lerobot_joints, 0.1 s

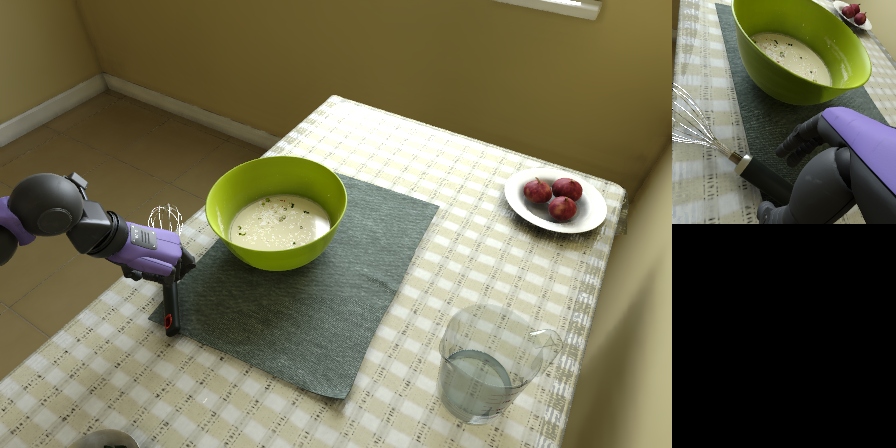R joints 30 8 89 -8 -70 23, 453 -212 73, -4 25 -97, 74 -64 -20, 48, tips 15 16 122, 23 80 123, 6 78 123, -9 32 78, -18 32 70. Torso joints 360. Base. Camera 198 -707 671, 60 36 -72, 51 -86 0
{"j1.pos": 30.3, "j2.pos": 8.1, "j3.pos": 88.6, "j4.pos": -8.4, "j5.pos": -69.7, "j6.pos": 23.1, "grip.pos": 51, "thumb_x.pos": 15.3, "thumb_y.pos": 16.2, "thumb_z.pos": 121.6, "index_x.pos": 23.5, "index_y.pos": 79.6, "index_z.pos": 122.8, "middle_x.pos": 5.8, "middle_y.pos": 78.2, "middle_z.pos": 122.6, "ring_x.pos": -8.7, "ring_y.pos": 31.6, "ring_z.pos": 78.0, "little_x.pos": -18.2, "little_y.pos": 31.9, "little_z.pos": 70.3, "t1.pos": 359.9, "forward.pos": 0.0, "left.pos": 0.0, "turn_left.pos": 0.0}

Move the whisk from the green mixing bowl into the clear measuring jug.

{"j1.pos": 30.2, "j2.pos": 8.9, "j3.pos": 86.4, "j4.pos": -7.7, "j5.pos": -69.2, "j6.pos": 23.6, "grip.pos": 52, "thumb_x.pos": 15.3, "thumb_y.pos": 15.2, "thumb_z.pos": 121.6, "index_x.pos": 23.5, "index_y.pos": 80.6, "index_z.pos": 122.9, "middle_x.pos": 6.8, "middle_y.pos": 80.2, "middle_z.pos": 122.6, "ring_x.pos": -8.8, "ring_y.pos": 31.6, "ring_z.pos": 77.3, "little_x.pos": -18.2, "little_y.pos": 32.3, "little_z.pos": 71.2, "t1.pos": 359.9, "forward.pos": 0.0, "left.pos": 0.0, "turn_left.pos": 0.0}
